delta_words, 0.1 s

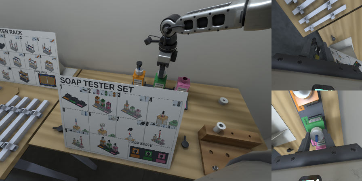R 123 381 449, 0 100 0, 30 0 95, 38. L -482 282 189, 0 100 0, 79 0 61, 32. Base. Head -17 49. Camera 536, 0 75 66, 100 0 0

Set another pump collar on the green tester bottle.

R right 1 down 2 ccw 1 open 14 L right 0 B500500500
